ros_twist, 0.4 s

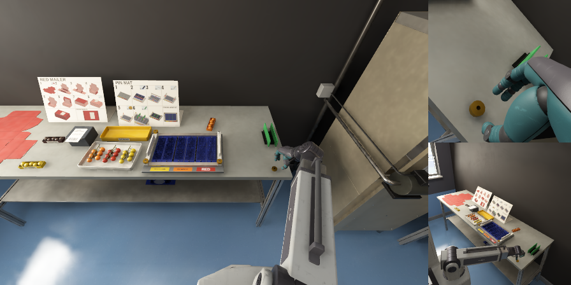R 625 -154 82, -1 0 -100, 96 29 0, 42, tips 15 19 122, 24 76 123, 6 76 122, -8 31 78, -19 32 71. Base. Head 1 46. Camera 34 172 832, 70 2 -72, 3 -100 0

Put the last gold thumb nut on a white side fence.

twist: {linear: {x: 0.030, y: 0.024, z: -0.108}, angular: {x: 0.00, y: 0.00, z: 0.00}}
gripper: {position: 0.042}
thumb: {thumb_x: 0.000, thumb_y: 0.000, thumb_z: 0.000}
index: {index_x: 0.000, index_y: 0.000, index_z: 0.000}
middle: {middle_x: 0.000, middle_y: 0.000, middle_z: 0.000}
ring: {ring_x: 0.000, ring_y: 0.000, ring_z: 0.000}
little: {little_x: 0.000, little_y: 0.000, little_z: 0.000}
cmd_vel: {linear: {x: 0.000, y: 0.000}, angular: {z: 0.000}}
head: {pan: 0.00, tilt: 0.00}
